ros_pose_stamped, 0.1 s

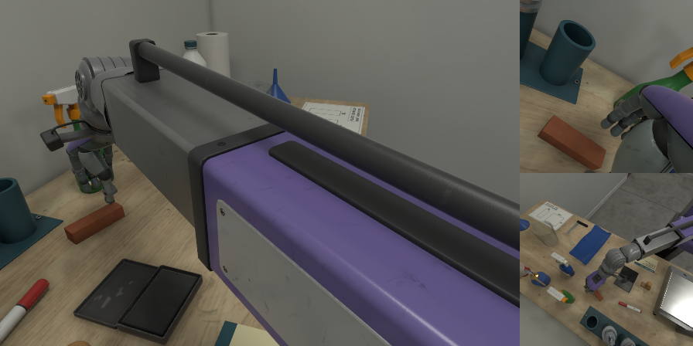R 704 -383 82, -2 -1 -100, 93 -36 -2, 51, tips 15 14 122, 21 81 123, 4 81 123, -12 81 119, -28 83 106. Camera 278 4 405, 27 -82 -50, -95 -31 -1
pose: {position: {x: 0.7044, y: -0.3833, z: 0.0820}, orientation: {x: -0.824, y: -0.567, z: 0.012, w: 0.004}}
gripper: {position: 0.0514}
thumb: {thumb_x: 0.0151, thumb_y: 0.0144, thumb_z: 0.1218}
index: {index_x: 0.0210, index_y: 0.0808, index_z: 0.1229}
middle: {middle_x: 0.0036, middle_y: 0.0808, middle_z: 0.1227}
ring: {ring_x: -0.0125, ring_y: 0.0814, ring_z: 0.1193}
little: {little_x: -0.0277, little_y: 0.0828, little_z: 0.1061}

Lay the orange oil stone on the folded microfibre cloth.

pose: {position: {x: 0.7254, y: -0.3709, z: 0.0620}, orientation: {x: -0.811, y: -0.585, z: 0.000, w: 0.001}}
gripper: {position: 0.0516}
thumb: {thumb_x: 0.0151, thumb_y: 0.0142, thumb_z: 0.1218}
index: {index_x: 0.0210, index_y: 0.0810, index_z: 0.1229}
ring: {ring_x: -0.0124, ring_y: 0.0813, ring_z: 0.1193}
little: {little_x: -0.0279, little_y: 0.0830, little_z: 0.1065}
